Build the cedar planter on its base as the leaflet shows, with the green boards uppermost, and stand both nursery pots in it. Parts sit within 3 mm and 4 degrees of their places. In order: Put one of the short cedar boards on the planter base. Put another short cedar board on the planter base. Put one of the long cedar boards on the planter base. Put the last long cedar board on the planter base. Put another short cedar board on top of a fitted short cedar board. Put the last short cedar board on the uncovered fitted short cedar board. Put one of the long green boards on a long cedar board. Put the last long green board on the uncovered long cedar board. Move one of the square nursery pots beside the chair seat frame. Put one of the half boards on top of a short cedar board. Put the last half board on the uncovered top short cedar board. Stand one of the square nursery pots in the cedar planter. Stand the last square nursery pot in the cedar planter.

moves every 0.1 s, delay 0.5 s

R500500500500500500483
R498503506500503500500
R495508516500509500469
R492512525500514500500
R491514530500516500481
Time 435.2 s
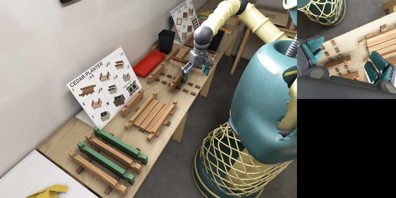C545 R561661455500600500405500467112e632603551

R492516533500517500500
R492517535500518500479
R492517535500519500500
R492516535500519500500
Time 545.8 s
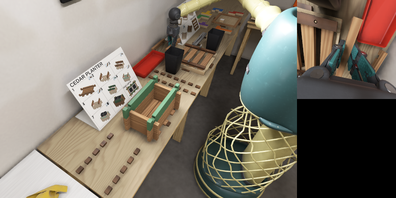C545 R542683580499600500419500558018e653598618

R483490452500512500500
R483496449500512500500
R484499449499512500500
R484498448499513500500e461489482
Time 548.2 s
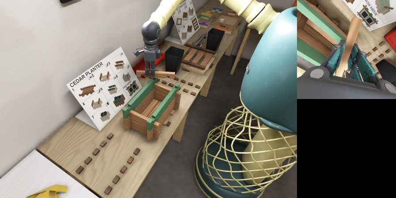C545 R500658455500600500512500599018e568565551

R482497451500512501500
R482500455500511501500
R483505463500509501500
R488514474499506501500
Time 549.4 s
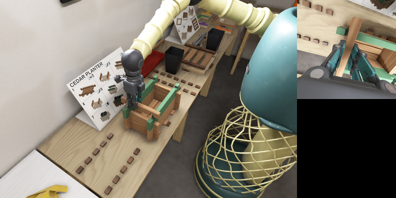C545 R482663405499600500552501585018e550572500

R500500501
hold
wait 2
R501500499
R500501496
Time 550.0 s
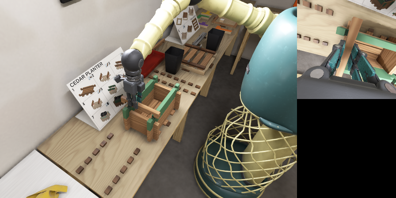C545 R482663406499600500552501585018e550572500

R500501494
R500502494
R501504497
R501505499
R500505500
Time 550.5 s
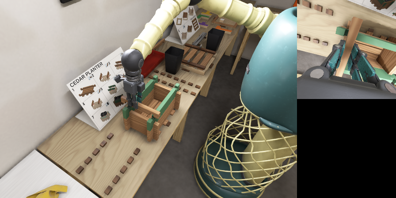C545 R482663405499600500552501585018e550572499

R500505500
R500505499
R500505500
R500505500
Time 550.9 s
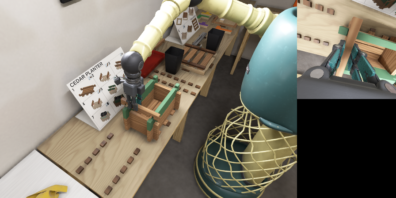C545 R482665404499600500552501585018e549573498

R501505500
R501505500
R500505500
R500505500
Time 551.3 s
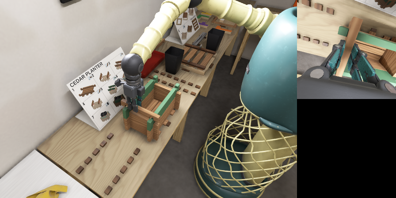C545 R482667403499600500552501585018e549574498

R501506500
R501508499
R500508498
R500505499
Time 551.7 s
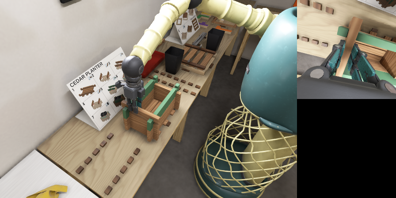C545 R482669403499600500552501585018e549575498

R500504499
R500503499
R500502499
hold
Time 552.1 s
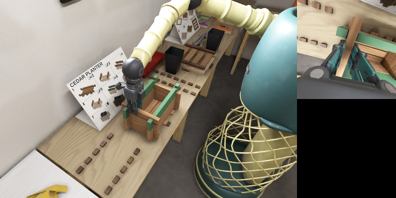C545 R482672404499600500552500585018e548576497

hold
R500500500500500500500
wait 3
R500500499500500500520
hold
hold
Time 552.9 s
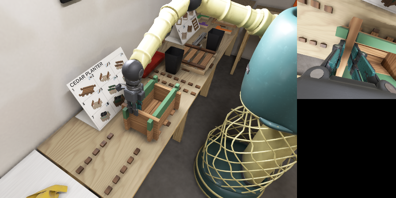C545 R482674403500600500552500586018e548578497

hold
R500498501
R501488502
R502477503
R503474510500498500500
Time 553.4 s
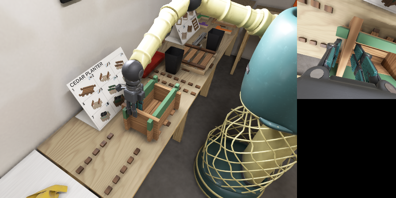C545 R482674403500600500552500586039e548578497

R504478519500496500500
R504485531501494501500
R506492541501491501493
R509495549501490501500
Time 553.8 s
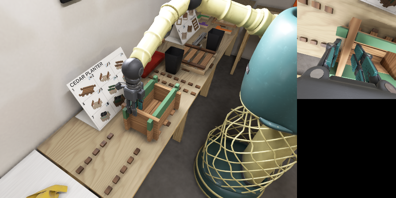C545 R482670404500600500552500586038e548576498

R511497553501489501500
R511500553501489500500
R511502553502489500500
R509502553502489500500
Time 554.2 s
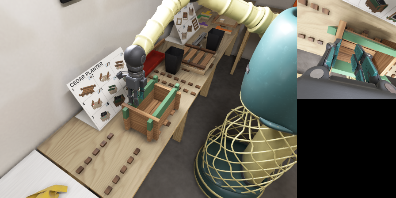C545 R485662417498600501543500590036e552569511

R507501552502489500500
R508500553502490501500
R509499553502490501500
R509500553502489500500
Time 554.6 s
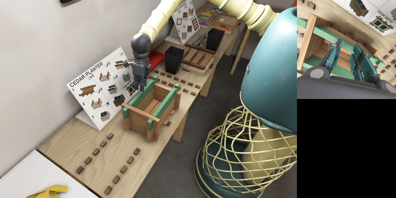C545 R489661440496600502527499596031e559566532

R508502551502489500500
R507505551502489500500
R507508550502490500500
R509510550502490500500
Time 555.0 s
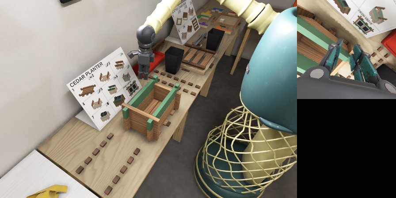C545 R492662461494600503514498599031e565565546

R512511550502489501500
R512511551502489501500e528511535
R510509552502490500500e528512533
R508509551502490500500e528511530
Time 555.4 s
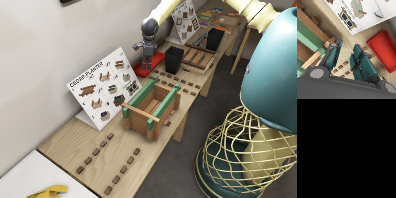C545 R496664487493600505495495600031e579567567

R507509552502490500500
R506509551502489500500
R506509548503489501500
R507512548503490501500
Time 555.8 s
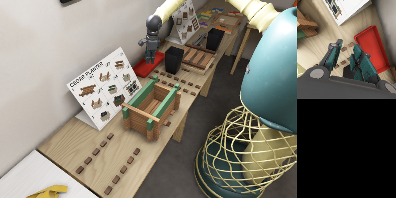C545 R501668507491599505480493598031e588570579

R509512549502490500500
R510512551502490500500
R510511551503490501500
R511509551503489500500e530514519
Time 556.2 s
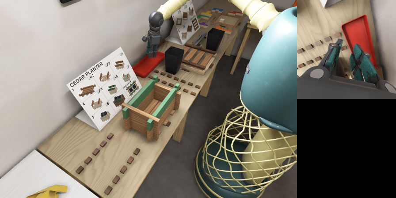C545 R504672530489599506464490593031e600575592

R511508550503489500500
R510509550503490500500
R508510551503490500500
R507509550503490501500
